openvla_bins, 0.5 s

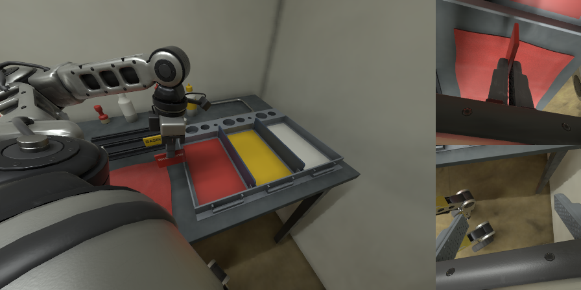R 354 101 162, -25 30 92, 89 -30 33, 110. L -127 18 394, -20 77 61, 34 64 -69, 4. Base. Head 42 42. Camera 1229, 0 -74 -67

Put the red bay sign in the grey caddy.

128 128 128 128 128 128 255 195 152 99 127 129 127 0 128 128 128 128 128
